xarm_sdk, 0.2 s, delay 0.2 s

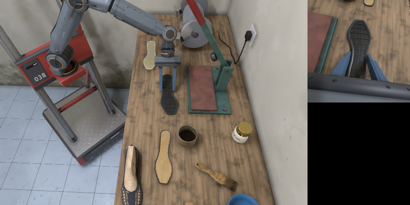R 662 299 21, 40 -36 -84, -68 -73 -1, 53. Camera 1174 -250 931, -44 39 -81, 67 74 -1
arm.set_servo_cartesian([661.6, 298.7, 20.8, -179.2, -32.6, -43.4])
arm.set_gripper_position(351)

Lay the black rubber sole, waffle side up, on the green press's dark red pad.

arm.set_servo_cartesian([666.1, 303.3, 66.2, -179.1, -32.6, -43.5])
arm.set_gripper_position(214)
